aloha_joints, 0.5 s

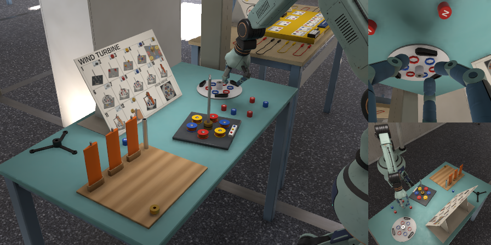R joints 28 31 96 9 20 -52, 534 -302 114, 37 -22 -90, 90 34 28, 33, tips 0 -40 146, 14 8 147, -15 9 147. Torso joints 230. Base. Camera -2 970 713, 44 -75 -50, -86 -50 0
[0.493, 0.534, 1.673, 0.153, 0.349, -0.915, 0.23, 0.000, -0.040, 0.146, 0.014, 0.008, 0.147, -0.015, 0.009, 0.147, 0.230, 0.000, 0.000, 0.000]

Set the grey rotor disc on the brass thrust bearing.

[0.442, 0.789, 1.212, -0.351, 0.614, -0.513, 0.23, 0.000, -0.040, 0.146, 0.014, 0.008, 0.146, -0.015, 0.009, 0.146, 0.230, 0.000, 0.000, 0.000]
